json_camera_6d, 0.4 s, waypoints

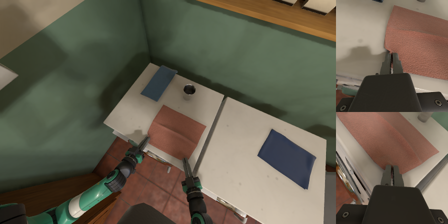R 92 258 595, -12 -59 80, 92 -37 -13, 4. L -118 154 637, 36 -48 80, 93 15 -33, 4. Base. Camera 669, 0 -36 -93
{"right": {"position": [0.092, 0.258, 0.595], "rotation": [-0.373, -0.721, -0.584, 0.920, -0.371, -0.128], "gripper": 0.004}, "left": {"position": [-0.118, 0.154, 0.637], "rotation": [-0.031, -0.866, -0.500, 0.932, 0.155, -0.326], "gripper": 0.004}, "base": [0.000, 0.000, 0.000]}

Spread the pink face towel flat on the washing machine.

{"right": {"position": [0.092, 0.259, 0.595], "rotation": [-0.373, -0.721, -0.583, 0.919, -0.373, -0.127], "gripper": 0.026}, "left": {"position": [-0.117, 0.155, 0.638], "rotation": [-0.030, -0.867, -0.498, 0.932, 0.156, -0.326], "gripper": 0.026}, "base": [0.000, 0.000, 0.000]}
